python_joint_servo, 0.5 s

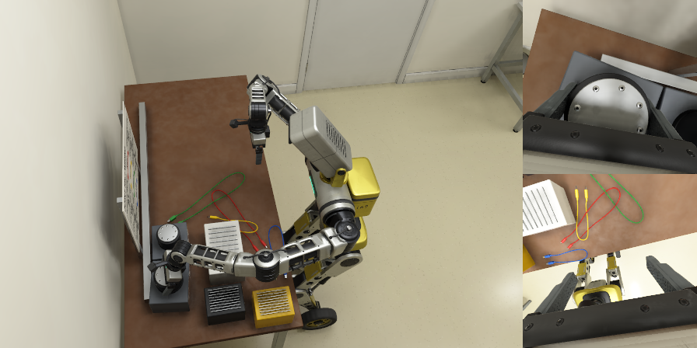R joints 118 43 -70 113 -52 115 -98, 301 -159 378, 0 0 -100, 0 -100 0, 110. L joints 95 19 -108 46 -88 61 -147, 687 205 127, 40 3 -92, 7 -100 0, 100. Torso joints 404. Base. Camera 508 894 1704, -13 -57 -81, -99 16 5
right.servo_j([2.063, 0.751, -1.221, 1.964, -0.916, 2.011, -1.710])
right.gripper.move(0.110)
left.servo_j([1.655, 0.333, -1.882, 0.802, -1.538, 1.073, -2.565])
left.gripper.move(0.100)
torso.move(0.404)
base.move(0.000, 0.000, 0.000)

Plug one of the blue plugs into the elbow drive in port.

right.servo_j([2.063, 0.749, -1.222, 1.962, -0.917, 2.011, -1.711])
left.servo_j([1.660, 0.350, -1.890, 0.839, -1.552, 1.059, -2.540])
left.gripper.move(0.110)
base.move(0.000, 0.000, -0.001)
